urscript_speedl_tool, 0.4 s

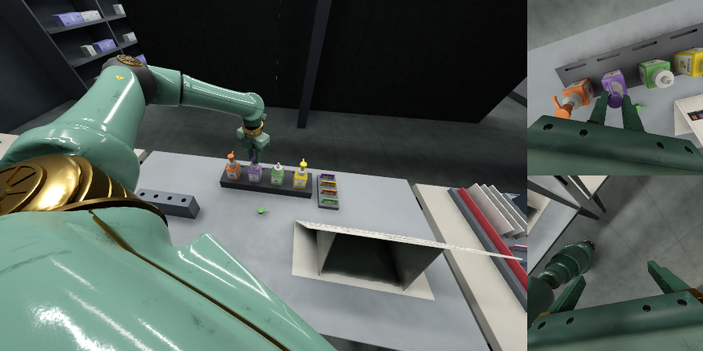R 549 197 -328, 0 100 0, 77 0 -63, 110. L -36 471 502, 0 100 0, 78 0 -62, 24. Base. Head 39 49. Camera 636, 0 75 66, 100 0 0

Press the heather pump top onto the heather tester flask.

speedl(in_tool([0.000, 0.000, 0.000, 0.00, 0.00, 0.00]), a=5) # right
rq_move(0) # right
speedl(in_tool([0.000, 0.002, 0.010, 0.00, 0.00, 0.00]), a=5) # left
rq_move(255) # left
set_base([0.000, 0.000, 0.000])
set_head([0.00, 0.00])
